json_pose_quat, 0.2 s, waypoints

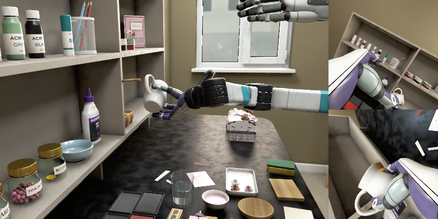R 755 -83 306, 96 -16 24, 13 -51 -85, 63, tips 16 8 122, 21 85 123, 4 87 123, -13 85 120, -28 89 104. L 462 108 546, 70 -67 -25, -72 -65 -26, 93, tips 15 10 122, 21 -103 119, 4 -105 123, -13 -106 119, -28 -101 98. Camera 533 782 482, 21 -95 -24, -98 -22 -2
{"right": {"position": [0.755, -0.083, 0.306], "rotation": [0.341, -0.502, 0.356, -0.711], "gripper": 0.063, "thumb": [0.016, 0.008, 0.122], "index": [0.021, 0.085, 0.123], "middle": [0.004, 0.087, 0.123], "ring": [-0.013, 0.085, 0.120], "little": [-0.028, 0.089, 0.104]}, "left": {"position": [0.462, 0.108, 0.546], "rotation": [0.149, 0.684, -0.393, 0.596], "gripper": 0.093, "thumb": [0.015, 0.010, 0.122], "index": [0.021, -0.103, 0.119], "middle": [0.004, -0.105, 0.123], "ring": [-0.013, -0.106, 0.119], "little": [-0.028, -0.101, 0.098]}}

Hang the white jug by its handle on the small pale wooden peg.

{"right": {"position": [0.766, -0.067, 0.309], "rotation": [0.355, -0.478, 0.363, -0.717], "gripper": 0.049, "thumb": [0.017, 0.036, 0.117], "index": [0.021, 0.068, 0.122], "middle": [0.004, 0.078, 0.122], "ring": [-0.013, 0.080, 0.120], "little": [-0.028, 0.092, 0.103]}, "left": {"rotation": [0.150, 0.684, -0.394, 0.596]}}
